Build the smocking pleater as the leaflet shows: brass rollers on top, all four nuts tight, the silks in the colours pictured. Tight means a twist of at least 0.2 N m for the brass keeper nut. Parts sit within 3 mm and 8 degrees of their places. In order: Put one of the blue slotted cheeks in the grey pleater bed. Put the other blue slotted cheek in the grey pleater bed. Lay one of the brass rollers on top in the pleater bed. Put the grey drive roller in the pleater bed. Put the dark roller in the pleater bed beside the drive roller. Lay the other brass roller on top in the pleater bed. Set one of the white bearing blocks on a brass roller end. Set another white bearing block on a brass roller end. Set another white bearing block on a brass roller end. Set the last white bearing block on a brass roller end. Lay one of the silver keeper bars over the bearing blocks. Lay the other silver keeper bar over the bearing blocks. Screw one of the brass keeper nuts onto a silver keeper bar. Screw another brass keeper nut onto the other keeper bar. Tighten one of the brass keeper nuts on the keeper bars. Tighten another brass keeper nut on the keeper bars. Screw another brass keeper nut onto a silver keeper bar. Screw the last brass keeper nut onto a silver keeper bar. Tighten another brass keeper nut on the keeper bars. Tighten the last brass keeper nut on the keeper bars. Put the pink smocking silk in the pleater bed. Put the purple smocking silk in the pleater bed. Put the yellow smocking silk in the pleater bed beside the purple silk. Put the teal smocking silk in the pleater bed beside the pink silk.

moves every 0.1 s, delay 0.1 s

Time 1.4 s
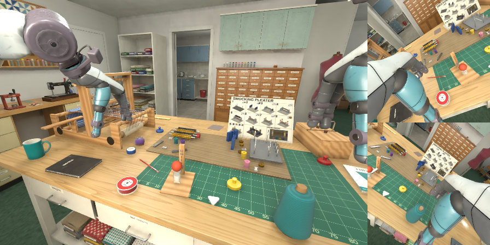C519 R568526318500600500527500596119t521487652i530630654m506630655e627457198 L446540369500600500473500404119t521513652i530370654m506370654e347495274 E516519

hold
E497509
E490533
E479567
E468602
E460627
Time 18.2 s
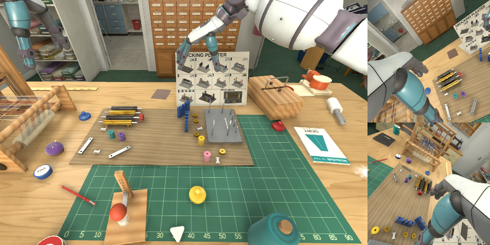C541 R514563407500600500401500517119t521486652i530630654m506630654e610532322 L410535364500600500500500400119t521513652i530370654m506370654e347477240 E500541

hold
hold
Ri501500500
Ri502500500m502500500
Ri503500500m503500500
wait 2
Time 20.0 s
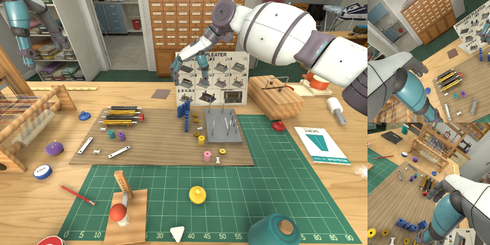C541 R506581407500600500400500507089t522502653i533610655m509614654e604540325 L410535364500600500500500400119t521513652i530370654m506370654e348477240 E500541

R496544500t500511500i500489500m500489500e497523500
R498544500t500510500i500489500m501489500e499522499
R499544501t500509500i500489500m501489500e500521498
R500544500t500509500i500494500m500489500e500521498
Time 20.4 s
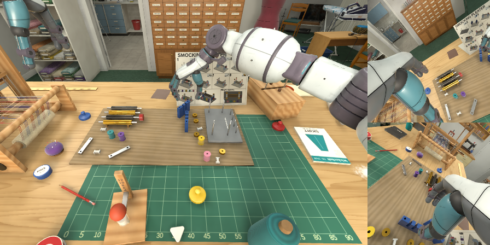C541 R504596407500600500400500505066t522514653i533598655m509602655e602549325 L410535364500600500500500400119t521513652i530370654m506370654e347477240 E500541

R500538500t500509500i500495500m500494500e499519498
R500529499t500510500i500496500m500495500e499515498
R500518500t500500499i500498500m500498500e499509499
R500509500t500509498i500493499m500493498
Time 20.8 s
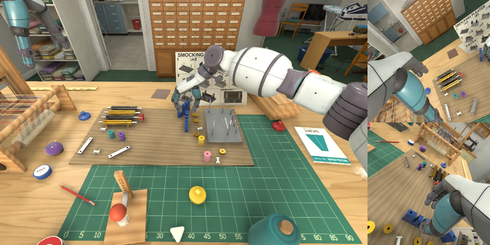C541 R504614407500600499400500505042t522526654i533588655m509590654e602557324 L410535364500600500500500400119t521513652i530370654m506370654e347477240 E500541

R500503500t500501500i500499500m500498500
Rt500504500i500498500m500498500
Rt501511498i499495499m500495499
Rt500500501i500502500m500501500
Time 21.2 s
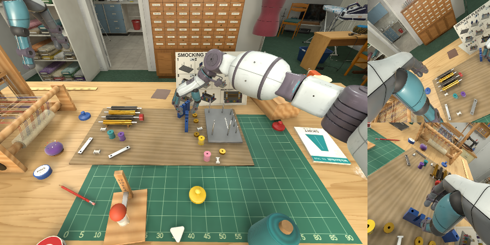C541 R504616407500600500400500505035t522530653i533585654m509586654e602558324 L410535364500600500500500400119t521513652i530370654m506370654e347477240 E500541

R501507500500499500500t499497501
R501515500
R501521500
R500521501t500499500
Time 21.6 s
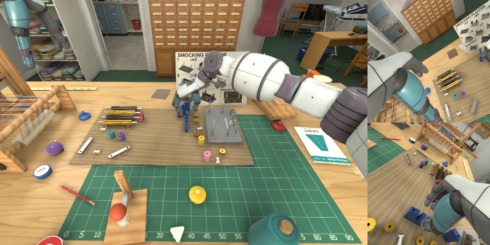C541 R504619407500600500400500504035t521531653i533586654m509586654e601560324 L410535364500600500500500400119t521513652i530370654m506370654e347477240 E500541

R500520501501500501500
R500518500e499506499
R500511500e500502500
R500503500e500500500
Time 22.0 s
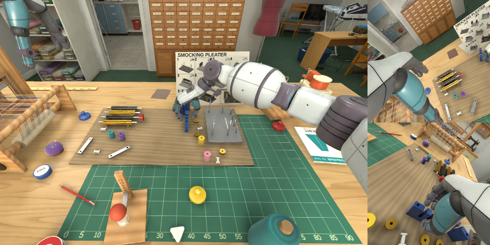C541 R504626407499600500400499504036t521530653i533586654m509586654e601564323 L410535364500600500500500400119t521513652i530370654m506370654e348477240 E500541

hold
Rt500502500i500499500m500499500
Rt500506500i500496500m500496500
R500500500
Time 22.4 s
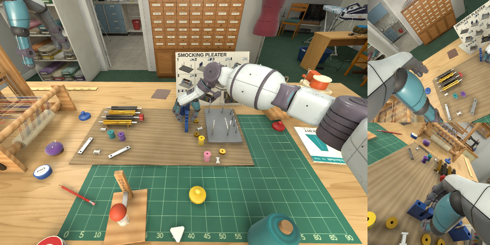C541 R504628407499600501400499504036t521530653i533586654m509586654e601564324 L410535364500600500500500400119t521513652i530370654m506370654e347477240 E500541

Rt500505500i500496500m500496500
Rt500504500i500496500m500496500
Rt500504500i500496500m500496500
Rt500504500i500496500m500496500
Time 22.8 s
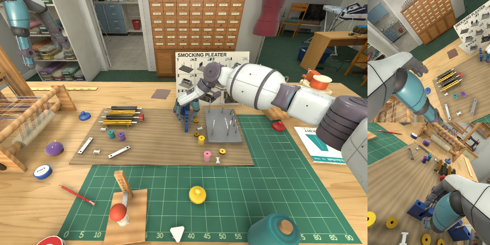C541 R504628407499600501400499504024t521537653i533581654m509581654e601564324 L410535364500600500500500400119t521513652i530370654m506370654e347477240 E500541

Rt500504500i500496500m500496500
Rt500504500i500496500m500496500
Rt500505500i500496500m500496500
Rt499500500i500495500m500496500
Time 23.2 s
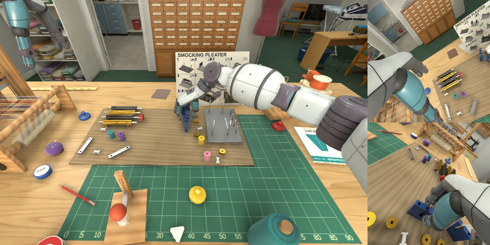C541 R504628407499600501400499504015t522541653i533576654m509576654e601564324 L410535364500600500500500400119t521513652i530370654m506370654e347477240 E500541

Rt500501499i500499500m499500500
Rt501511496i499496498m499496498
Rt502523492i499492497m499492496
Rt503530489i498487495m499487494
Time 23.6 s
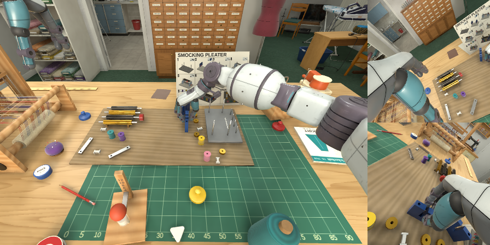C541 R504628407499600501400499504012t522542653i533574655m509575654e601564324 L410535364500600500500500400119t521513652i530370654m506370654e348477240 E500541

hold
Rt503527490
Rt503526490i498486495
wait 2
R500490500
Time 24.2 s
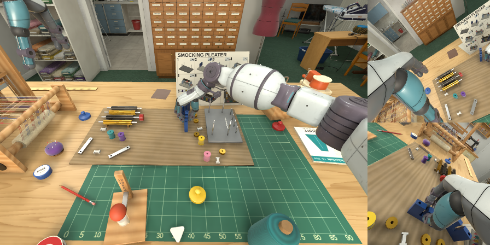C541 R504628407499600500400499504009t522545653i534574654m508575654e601564324 L410535364500600500500500400119t521513652i530370654m506370654e347477240 E500541

R500480500
R502466501500503500500t502523491i498488496m500488495
R506461502500506499500t502522492m500489495e510478499
R511464505500511500500t502523491e515477497
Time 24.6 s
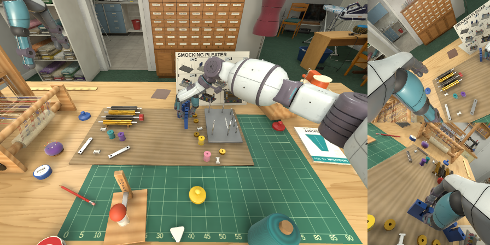C541 R504621407499600501400499505009t522545653i534574654m509575654e602561323 L410535364500600500500500400119t521513652i530370654m506370654e347477240 E500541

R515473508500516500500t503526490i497486495m499487494
R519484510499519500500
R518486511500520501500
R518487511500520501500
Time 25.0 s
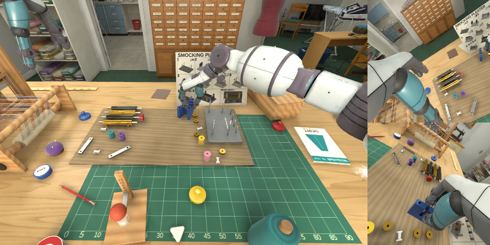C541 R509611410500600500402500522009t522545653i533574654m509574654e608553322 L410535364500600500500500400119t521513652i530370654m506370654e348477240 E500541

R517488509500519500500
R518488510500519500500e515484492
R518488510501519500500e514483493
R518488510501519500500e513484493
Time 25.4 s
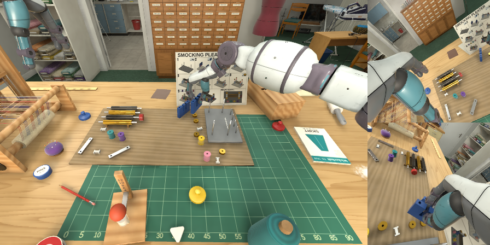C541 R517605414500600500414500550009t522545653i533575654m509574654e615548319 L410535364500600500500500400119t521513652i530370654m506370654e347477240 E500541

R517489510500519500500e510486494
R518489510500520500500
R518488510500520500500
R517489510500519500500
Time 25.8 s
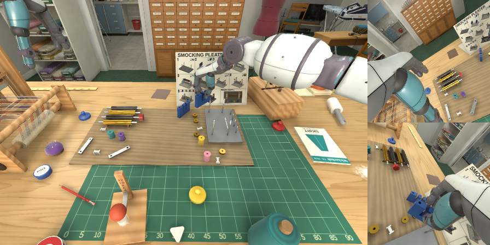C541 R524601419499600500431500572009t522545653i533575654m509574654e619542316 L410535364500600500500500400119t521513652i530370654m506370654e347477240 E500541

R517488510501519500500
R518487510501519499500
R518488510500520499500e503486497
R518488510500520500500e501486499
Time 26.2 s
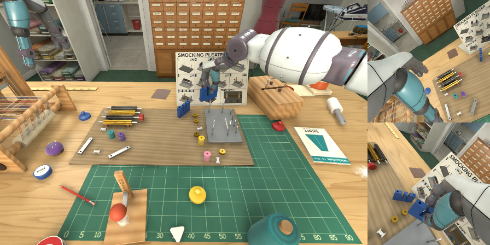C541 R531596423499600500452499588009t522545653i533575654m509574654e621538315 L410535364500600500500500400119t521513652i530370654m506370654e347477240 E500541

R518488510500519500500e500487500
R518489510500519499500
R517490510500519499500
R514500508500517499500
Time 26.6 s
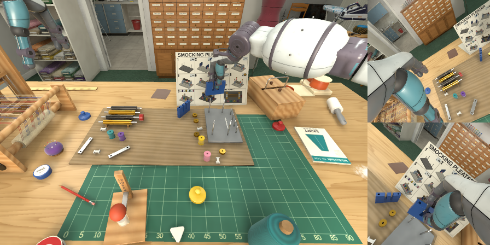C541 R539592427499600500478500598009t522545653i533575654m509574654e621533314 L410535364500600500500500400119t521513652i530370654m506370654e347477240 E500541

R511513506500513500500
R507521504500508500500
R503520502
R500512500
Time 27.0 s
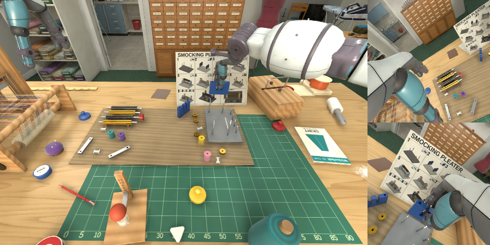C541 R543595430499600500497500600009t522545653i533575654m509574654e620534315 L410535364500600500500500400119t521513652i530370654m506370654e348477240 E500541

R500504499501500499500
R500498500
hold
hold
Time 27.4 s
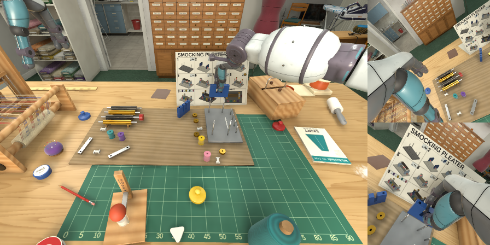C541 R544598430500600501498499600009t522545653i533575654m509574654e620536315 L410535364500600500500500400119t521513652i530370654m506370654e347477240 E500541

hold
R500503498e501498499
R499506496501499501500e503500498
R499507496
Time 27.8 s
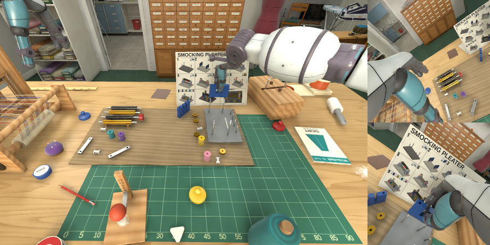C541 R544599429500600501498499600009t522545653i533575654m509574654e620536315 L410535364500600500500500400119t521513652i530370654m506370654e347477240 E500541

R500507498
R501506500
R500506500
hold
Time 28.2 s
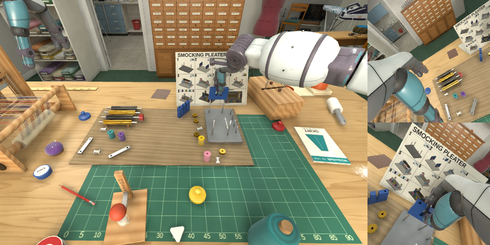C541 R543601429499600502497498600009t521545653i533574654m509574654e621537315 L410535364500600500500500400119t521513652i530370654m506370654e347477240 E500541

R499505500500500500500
hold
hold
hold
